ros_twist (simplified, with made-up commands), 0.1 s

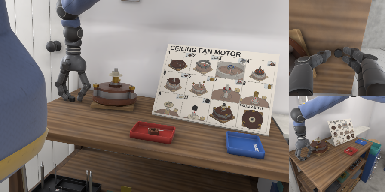R 812 166 23, 0 0 -100, -5 100 0, 35, tips 0 -30 177, 15 28 178, -15 28 178. Base. Camera -189 -428 350, 93 26 -26, 29 -96 7

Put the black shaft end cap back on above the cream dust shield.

twist: {linear: {x: 0.000, y: 0.000, z: 0.000}, angular: {x: 0.00, y: 0.00, z: 0.00}}
gripper: {position: 0.030}
thumb: {thumb_x: 0.000, thumb_y: 0.038, thumb_z: 0.005}
index: {index_x: 0.000, index_y: -0.034, index_z: 0.009}
middle: {middle_x: 0.000, middle_y: -0.044, middle_z: 0.001}
cmd_vel: {linear: {x: 0.000, y: 0.000}, angular: {z: 0.00}}
